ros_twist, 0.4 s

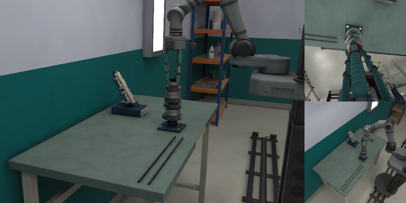R 509 134 258, 0 1 -100, 78 -63 0, 47. Base. Camera 116 1547 516, 32 -91 -25, -94 -34 2

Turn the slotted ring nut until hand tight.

twist: {linear: {x: 0.000, y: 0.000, z: 0.000}, angular: {x: -0.01, y: -0.01, z: 1.96}}
gripper: {position: 0.047}
cmd_vel: {linear: {x: 0.000, y: 0.000}, angular: {z: 0.000}}
